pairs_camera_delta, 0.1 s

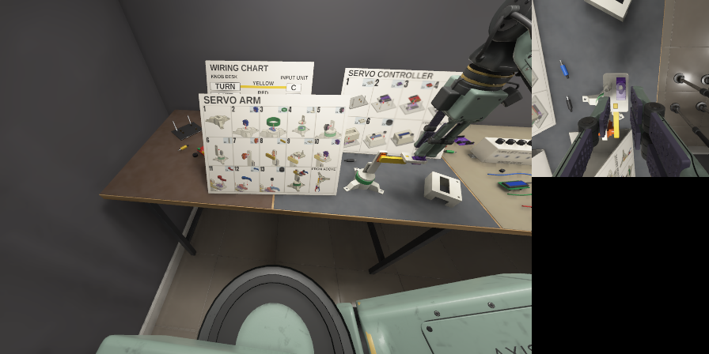R 397 -78 444, 1 65 76, -12 76 -64, 23. Base. Camera 480, 0 -67 -75

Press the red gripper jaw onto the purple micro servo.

position x=+0 y=-18 z=-18 rotation rx=+3.1 ry=+2.6 rz=-2.4 | base forward=+0 left=+0 turn_left=+0.0
